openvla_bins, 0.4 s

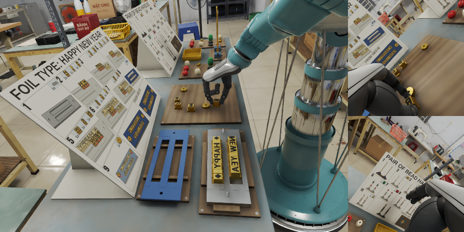R 85 -501 813, 13 82 56, -92 -12 38, 96, tips 15 -12 123, 21 106 124, 4 106 125. L 132 -49 666, 13 82 56, 97 2 -24, 5, tips 15 -33 125, 15 -62 125, 7 -44 66. Base. Camera 379, -13 -82 -56

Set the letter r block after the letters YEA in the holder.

128 128 128 128 128 128 255 128 128 128 128 128 128 128 128 128 130 137 116 128 126 127 0 128 128 128 128 128 128 128 128 128 128 128 128
